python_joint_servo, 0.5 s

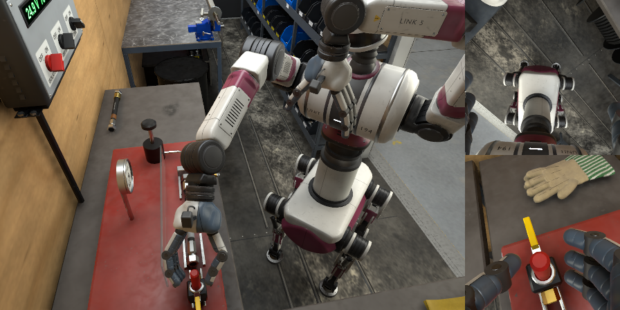R joints 144 -9 4 58 39 -27 42, 865 -52 162, 64 38 -67, 50 -86 0, 42, tips 0 -30 145, 23 29 147, 0 29 147, -23 29 147. L joints 170 9 66 82 -28 -93 151, 460 0 333, 0 0 -100, 0 -100 0, 126, tips 0 76 145, 23 -74 147, 0 -74 147, -23 -74 147. Torso joints 124. Camera 1071 182 751, -61 -43 -67, -57 82 0
right.servo_j([2.520, -0.152, 0.075, 1.017, 0.673, -0.477, 0.733])
right.gripper.move(0.042)
right.move_thumb(0.000, -0.030, 0.145)
right.move_index(0.023, 0.029, 0.147)
right.move_middle(0.000, 0.029, 0.147)
right.move_ring(-0.023, 0.029, 0.147)
left.servo_j([2.961, 0.158, 1.147, 1.437, -0.497, -1.626, 2.632])
left.gripper.move(0.126)
left.move_thumb(0.000, 0.076, 0.145)
left.move_index(0.023, -0.074, 0.147)
left.move_middle(0.000, -0.074, 0.147)
left.move_ring(-0.023, -0.074, 0.147)
torso.move(0.124)

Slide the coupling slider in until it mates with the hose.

right.gripper.move(0.024)
right.move_thumb(0.000, -0.022, 0.145)
right.move_index(0.023, 0.018, 0.147)
right.move_middle(0.000, 0.020, 0.147)
right.move_ring(-0.023, 0.019, 0.147)
